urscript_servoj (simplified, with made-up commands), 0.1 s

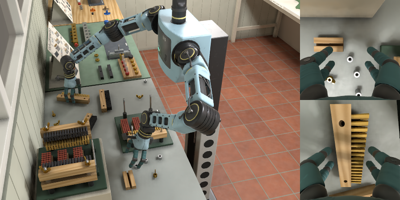R joints 63 37 -90 50 -96 64 -50, 554 -340 25, 0 0 -100, -44 -90 0, 77, tips 19 -47 131, 19 47 131, -19 46 131, -19 -47 131. L joints 60 78 -111 134 -160 55 -8, 333 266 68, 38 -1 -93, -2 -100 0, 72, tips 19 44 132, 19 -44 131, -19 -44 131, -19 44 131. Torso joints 860. Base. Camera 505 1259 1115, -20 -78 -59, -97 25 -1
right: servoj([1.1063, 0.6462, -1.5696, 0.8651, -1.6811, 1.1186, -0.8735])
right: rq_move(79)
right: set_thumb([0.019, -0.047, 0.131])
right: set_index([0.019, 0.047, 0.131])
right: set_middle([-0.019, 0.046, 0.131])
right: set_ring([-0.019, -0.047, 0.131])
left: servoj([1.0407, 1.3653, -1.9410, 2.3382, -2.7917, 0.9619, -0.1480])
left: rq_move(90)
left: set_thumb([0.019, 0.044, 0.132])
left: set_index([0.019, -0.044, 0.131])
left: set_middle([-0.019, -0.044, 0.131])
left: set_ring([-0.019, 0.044, 0.131])
set_torso([0.860])
set_base([0.000, 0.000, 0.0000])

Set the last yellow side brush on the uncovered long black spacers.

right: servoj([1.0997, 0.6377, -1.5699, 0.8494, -1.6823, 1.1088, -0.8796])
right: rq_move(78)
right: set_middle([-0.019, 0.047, 0.131])
left: servoj([1.0407, 1.3658, -1.9409, 2.3380, -2.7912, 0.9607, -0.1484])
left: set_ring([-0.019, 0.045, 0.131])
set_base([0.000, 0.000, -0.0001])
